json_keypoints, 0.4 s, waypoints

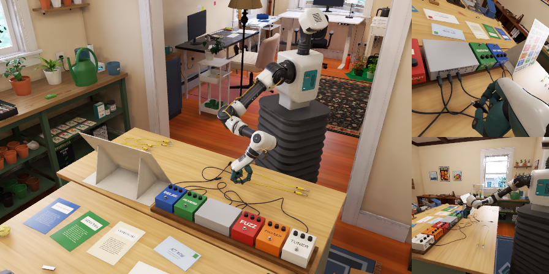R 341 -558 102, 12 5 -99, -30 -95 -9, 1, tips 19 35 106, 19 56 108, 6 45 63, -10 43 56, -22 41 51. Base. Camera 1449 -1257 1051, -79 37 -48, 43 90 0
{"arm": {"points": [326.1, -564.2, 220.9, 343.9, -548.2, 102.9, 337.6, -567.9, 101.1], "thumb": [18.7, 34.7, 106.2], "index": [18.6, 56.1, 107.7], "middle": [6.4, 45.0, 62.9], "ring": [-10.1, 43.2, 55.6], "little": [-21.8, 41.4, 51.0]}, "base": [0.0, 0.0, 0.000]}

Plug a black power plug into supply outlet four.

{"arm": {"points": [322.1, -565.2, 221.7, 340.1, -549.4, 103.6, 333.9, -568.7, 101.9], "thumb": [19.6, 41.1, 103.7], "index": [20.0, 49.6, 104.5], "middle": [6.4, 44.8, 63.5], "ring": [-10.2, 43.5, 55.3], "little": [-21.3, 41.4, 51.0]}, "base": [-0.6, -0.3, 0.000]}
